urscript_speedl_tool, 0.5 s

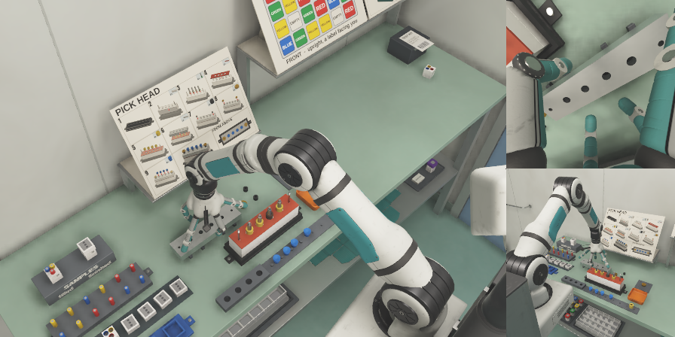R -136 1337 881, 0 100 1, -66 -1 75, 82, tips 0 -49 147, 113 -35 129, 29 40 146, -29 40 146, -114 -36 129. Camera 1409, 0 78 63, 100 0 0

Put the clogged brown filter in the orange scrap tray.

speedl(in_tool([-0.136, -0.098, -0.129, 0.00, 0.00, 0.00]), a=5)
rq_move(185)
set_thumb([0.000, 0.034, 0.000])
set_index([0.000, 0.000, 0.000])
set_middle([-0.020, -0.026, 0.000])
set_ring([0.021, -0.027, 0.000])
set_little([0.002, 0.000, 0.001])
